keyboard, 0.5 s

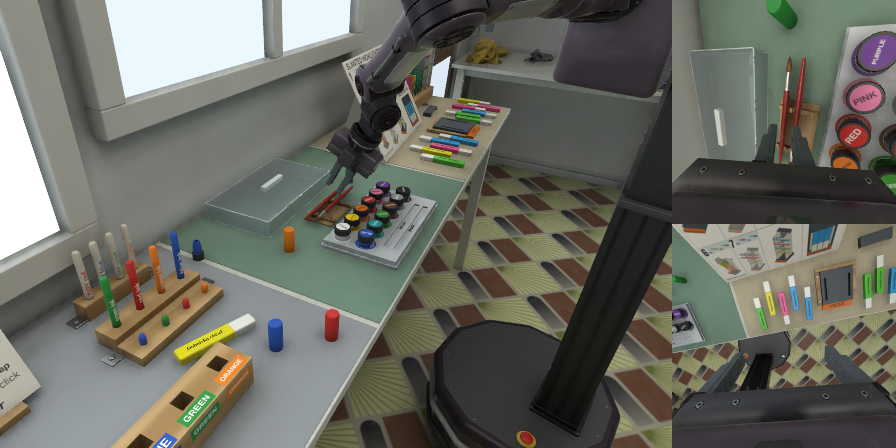R 398 170 1296, 0 100 0, 55 0 83, 110. L 19 461 932, -39 90 20, 80 44 -41, 19. Base. Camera 529, 2 52 85, 100 -4 0

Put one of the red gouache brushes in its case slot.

L> d1 f38 s1
